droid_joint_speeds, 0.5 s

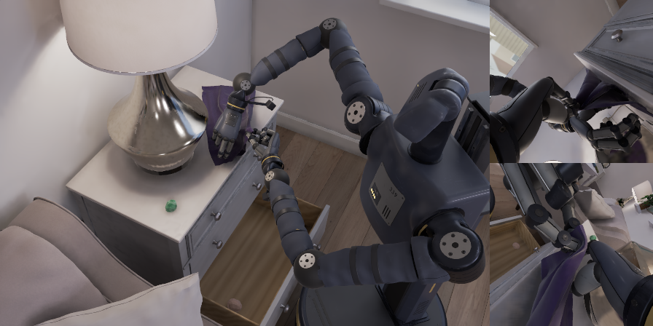R joints 35 102 -57 108 -48 37 97, 420 -454 776, 25 -10 -96, 48 87 3, 43, tips 15 18 125, 24 76 125, 6 76 125, -10 40 66, -21 39 60. L joints 64 -18 -96 76 17 0 -51, 342 -427 845, 50 -86 5, 85 50 18, 0, tips 13 -40 125, 24 -48 125, 6 -50 127, -10 -43 56, -22 -42 51. Torso joints 532. Camera 692 661 2007, -19 -63 -75, -96 28 1

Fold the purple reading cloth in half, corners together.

[-0.03, -0.09, 0.00, -0.05, -0.05, -0.06, -0.03, 0.55, 0.000, 0.000, 0.000, 0.000, 0.000, 0.000, 0.000, 0.000, 0.000, 0.000, 0.000, 0.000, 0.000, 0.000, 0.000, 0.00, 0.00, 0.00, 0.00, 0.00, 0.00, 0.00, 1.00, 0.000, 0.000, 0.000, 0.000, 0.000, 0.000, 0.000, 0.000, 0.000, 0.000, 0.000, 0.000, 0.000, 0.000, 0.000, 0.000]
